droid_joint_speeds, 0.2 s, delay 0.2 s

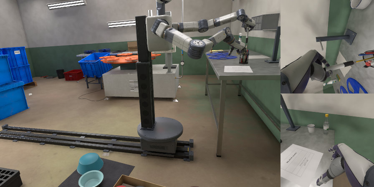R joints 57 32 -58 98 40 -65 77, 639 -50 954, 8 51 -85, 99 -16 -1, 72, tips 15 -12 123, 15 105 124, 6 44 74, -10 40 67, -21 39 60. L joints 88 20 -62 35 16 -70 -3, 810 422 1115, 0 76 -64, -100 0 0, 5, tips 16 -32 124, 16 -59 126, 7 -45 63, -10 -43 56, -22 -42 51. Torso joints 687. Base. Camera 302 -1618 1146, -27 91 -30, 96 26 -7

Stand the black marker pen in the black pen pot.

[-0.04, -0.09, -0.04, -0.11, -0.08, 0.07, 0.00, 0.25, 0.000, 0.000, 0.000, 0.000, 0.000, 0.000, 0.000, 0.000, 0.000, 0.000, 0.000, 0.000, 0.000, 0.000, 0.000, -0.14, 0.04, -0.01, 0.09, -0.05, 0.04, 0.11, 1.00, 0.000, 0.000, 0.000, 0.000, 0.000, 0.000, 0.000, 0.000, 0.000, 0.000, 0.000, 0.000, 0.000, 0.000, 0.000, 0.000, 0.000, 0.000, 0.00]
